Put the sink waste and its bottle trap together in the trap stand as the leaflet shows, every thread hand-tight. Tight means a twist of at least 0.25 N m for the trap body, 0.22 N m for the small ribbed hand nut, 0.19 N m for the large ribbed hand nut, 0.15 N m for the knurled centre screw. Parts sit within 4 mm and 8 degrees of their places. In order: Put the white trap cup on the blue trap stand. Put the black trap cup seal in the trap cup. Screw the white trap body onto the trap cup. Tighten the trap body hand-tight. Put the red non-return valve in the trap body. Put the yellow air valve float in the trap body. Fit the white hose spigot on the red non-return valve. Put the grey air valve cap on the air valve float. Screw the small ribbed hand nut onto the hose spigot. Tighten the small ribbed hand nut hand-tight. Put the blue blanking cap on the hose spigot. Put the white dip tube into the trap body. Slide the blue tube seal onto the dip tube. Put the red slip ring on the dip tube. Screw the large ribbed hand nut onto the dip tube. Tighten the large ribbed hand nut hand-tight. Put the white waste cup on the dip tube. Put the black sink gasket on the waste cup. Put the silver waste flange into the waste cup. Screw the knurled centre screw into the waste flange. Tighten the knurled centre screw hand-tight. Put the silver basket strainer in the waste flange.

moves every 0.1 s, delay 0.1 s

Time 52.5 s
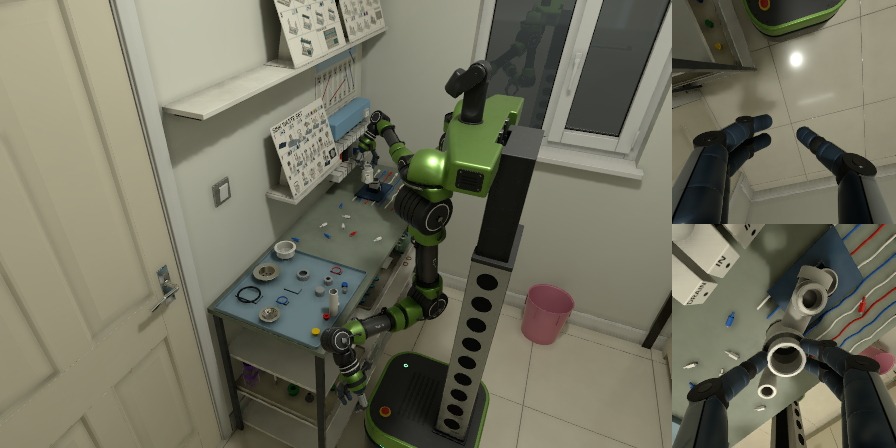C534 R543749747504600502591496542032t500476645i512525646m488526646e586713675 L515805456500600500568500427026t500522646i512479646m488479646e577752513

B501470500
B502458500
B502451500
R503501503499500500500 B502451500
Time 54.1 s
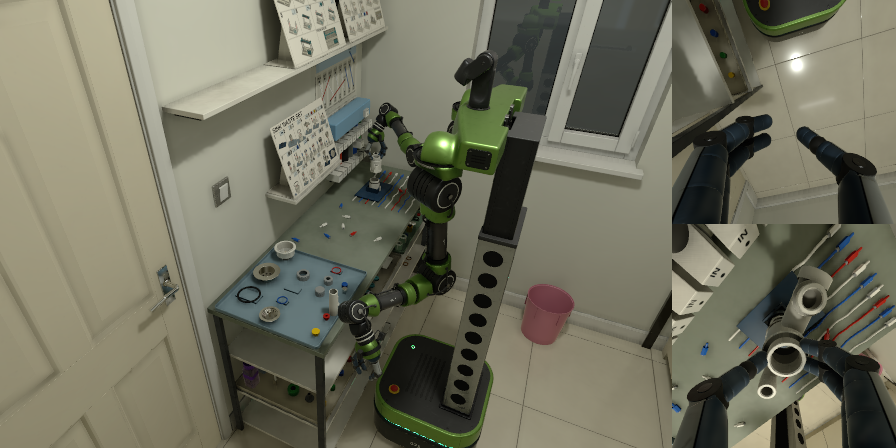C534 R556749775504600501591496542032t500476645i512525646m488526646e599713703 L528805484500600499568499427026t500522646i512479646m488479646e590752541

hold
hold
hold
hold
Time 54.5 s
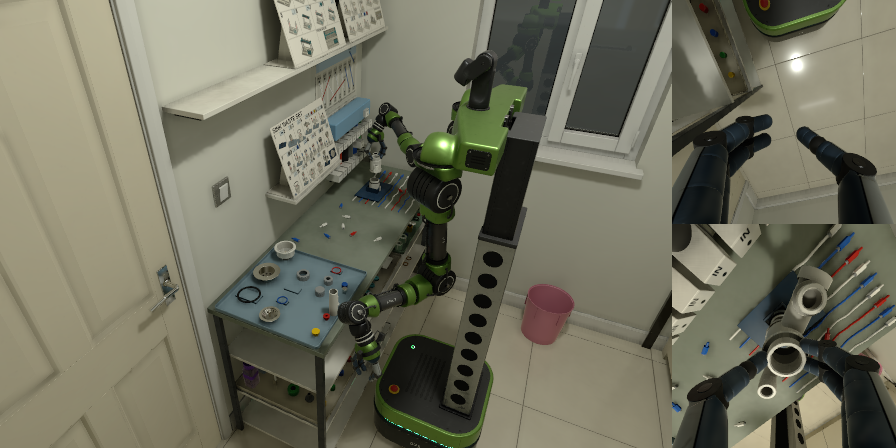C534 R556748775504600501591496542032t500476645i512525646m488526646e598713703 L528805483500600500568500427026t500522646i512479646m488479646e590752540

R500508498
R500517499
R500526499
R500527499501500500500
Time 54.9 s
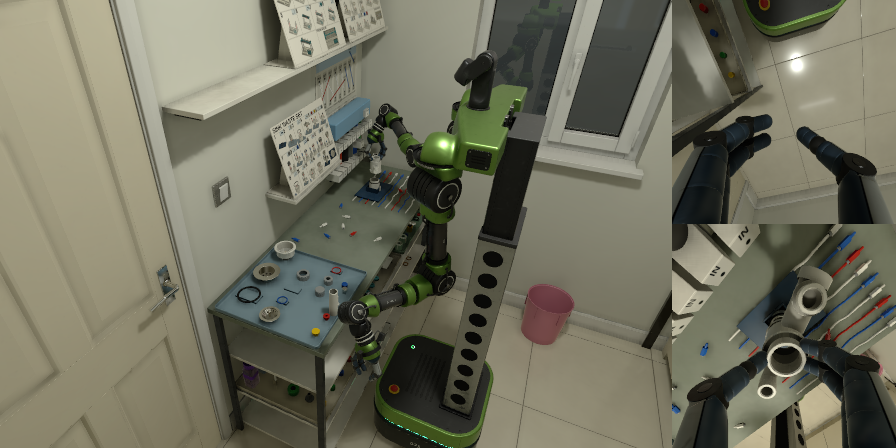C534 R556751775504600501591496542032t500476645i512525646m488526646e599713702 L528805483500600500568500427026t500522646i512479646m488479646e590752540

R501520499
hold
hold
hold
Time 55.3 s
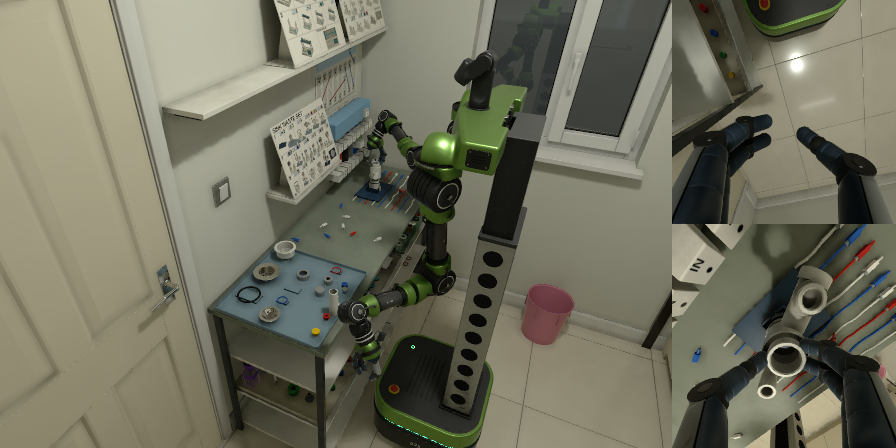C534 R556758775504600502591495542032t500476645i512525646m488526646e599715701 L528805483500600500568499427026t500522646i512479646m488479646e590752540

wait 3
R500498498
R499498497
hold
hold
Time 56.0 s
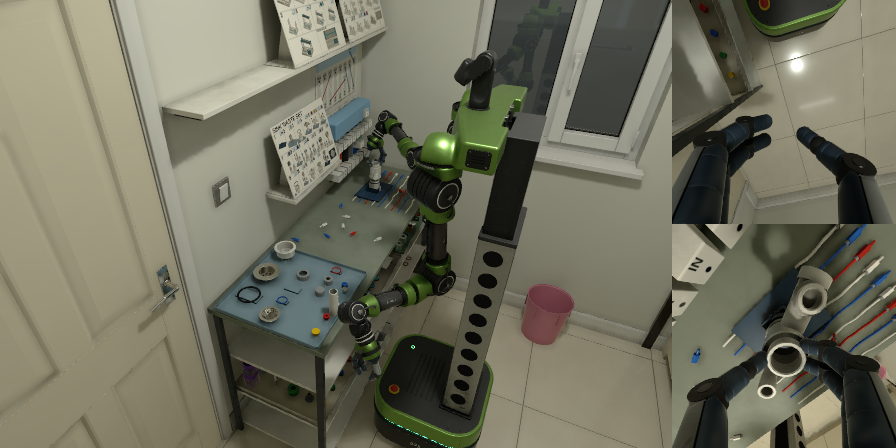C534 R556758775504600502591495542032t500476645i512525646m488526646e599715701 L528805483500600500568500427026t500522646i512479646m488479646e590752540

hold
R501498498
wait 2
R501499499
R501501499500500501500
R501502499
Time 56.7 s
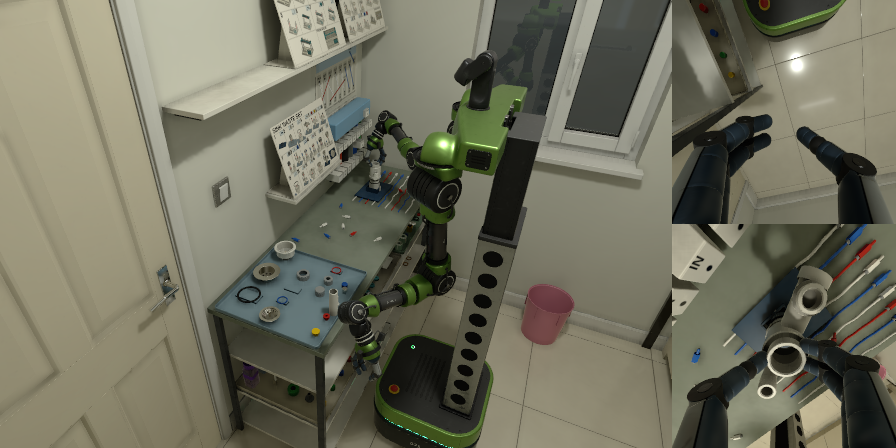C534 R556758774504600502591495542032t500476645i512525646m488526646e599716701 L528805483500600500568500427026t500522646i512479646m488479646e590752540

R501503499500501501500
R501504499500501501500
R501504499
R500505499
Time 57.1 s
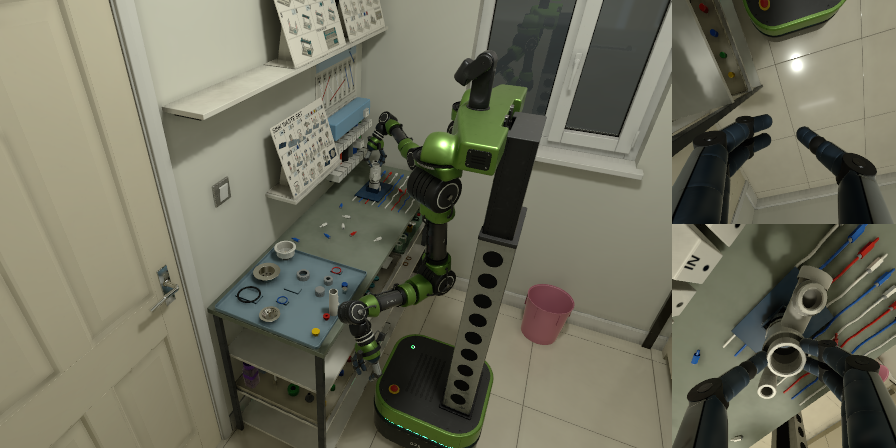C534 R556760775503600502591496542032t500476645i512525646m488526646e599716700 L528805483500600500568500427026t500522646i512479646m488479646e590752540

R500505499
R500505498
R500505498
R501504498
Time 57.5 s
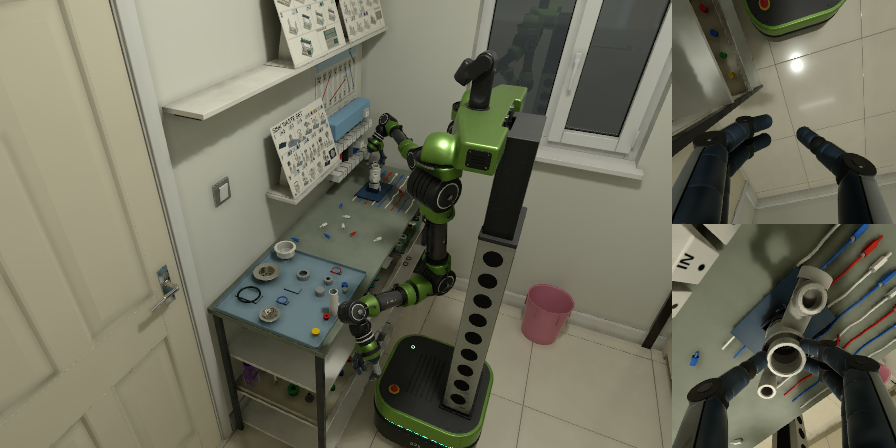C534 R556762775503600502591497541032t500476645i512525646m488526646e599716700 L528805483500600500568500427026t500522646i512479646m488479646e590752540

hold
R500498499
hold
R500498499
hold
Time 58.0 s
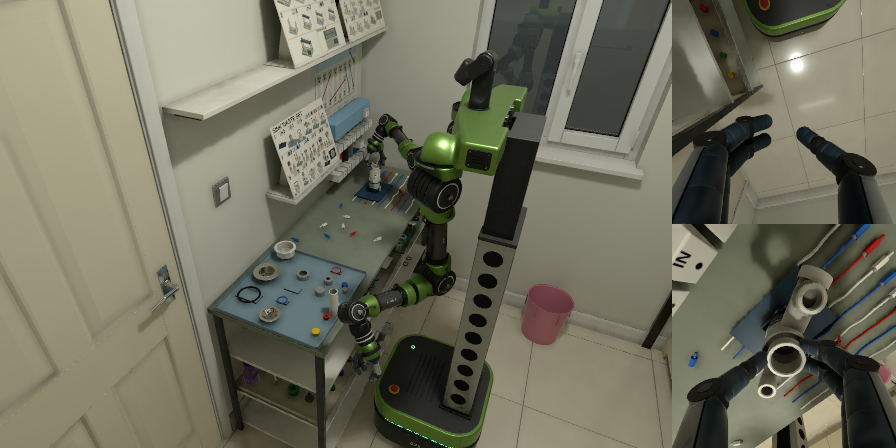C534 R556763775503600502591497541032t500476645i512525646m488526646e599716700 L528805483500600500568500427026t500522646i512479646m488479646e590752540

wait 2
R501498498500504500500
R501498499500524500500t500524491i500479492m500477492
R502498499500548500500t500522492i500480492m500478492
R502498499500568500500t500521493i500481493m500479493
